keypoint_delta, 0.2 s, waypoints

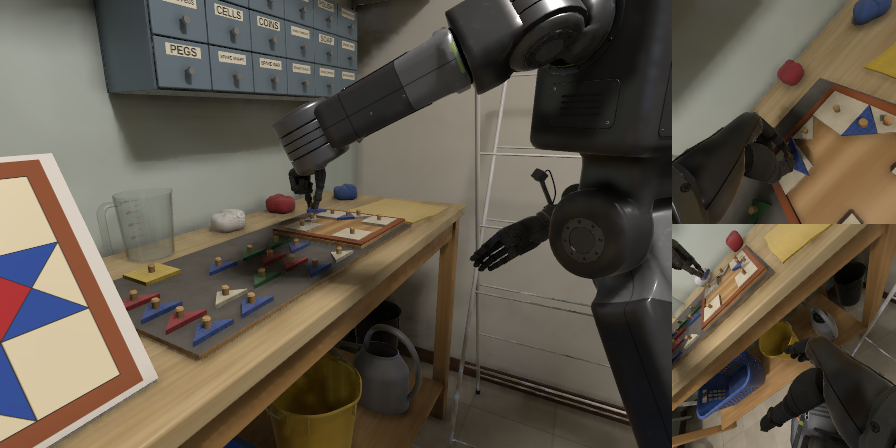R 354 314 862, -71 45 -54, -36 42 83, 96, tips 15 -12 123, 21 106 124, 4 106 125, -13 107 122, -28 104 102. L -65 219 1027, 1 100 1, 67 0 -74, 1, tips 15 -34 125, 16 -58 126, 7 -44 69, -10 -41 61, -21 -40 55. Base. Camera 305, 0 26 97, 100 1 0

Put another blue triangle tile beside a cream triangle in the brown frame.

R500500500501500501501500501 L522505549498499505499499493t500495499i501505499m500500500r500500500l500500500 B500500500
